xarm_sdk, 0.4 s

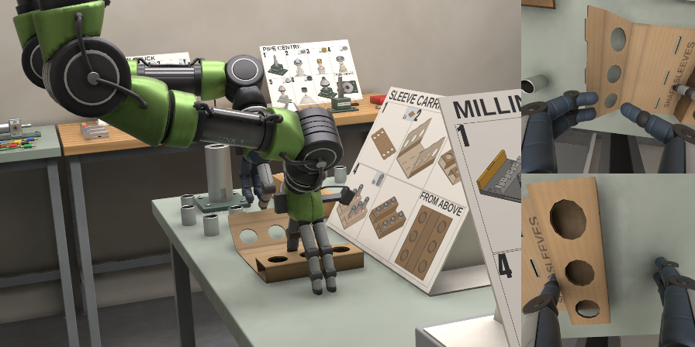R 437 -160 865, 1 0 -100, -10 -100 0, 126, tips 0 -75 146, 12 73 147, -12 73 147. L 448 52 926, 0 6 -100, -11 -99 -6, 28, tips 0 24 130, 12 -20 130, -12 -22 131. Base. Camera -78 -1244 1284, 37 90 -21, 92 -39 -6
right.set_servo_cartesian([437.4, -159.7, 864.8, -179.8, -0.8, -5.6])
right.set_gripper_position(850)
right.move_thumb(0.0, -75.5, 145.6)
right.move_index(11.5, 72.9, 147.4)
right.move_middle(-11.5, 72.9, 147.1)
left.set_servo_cartesian([447.6, 52.4, 925.7, -176.6, 0.3, -6.0])
left.set_gripper_position(189)
left.move_thumb(0.0, 24.2, 129.6)
left.move_index(11.5, -20.4, 130.4)
left.move_middle(-11.5, -21.6, 130.6)
base.move(0.0, 0.0, 0.0)

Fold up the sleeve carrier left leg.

right.set_servo_cartesian([434.2, -160.1, 848.4, -183.6, -0.1, -6.1])
right.set_gripper_position(784)
right.move_thumb(0.0, -71.4, 147.3)
right.move_index(11.5, 73.5, 146.9)
right.move_middle(-11.5, 71.8, 147.1)
left.set_servo_cartesian([452.1, 82.3, 880.9, -187.1, 0.4, -6.1])
left.set_gripper_position(202)
left.move_thumb(0.0, 24.5, 129.6)
left.move_index(11.5, -22.6, 130.7)
left.move_middle(-11.5, -23.4, 130.7)
base.move(-0.1, 0.1, 0.0)
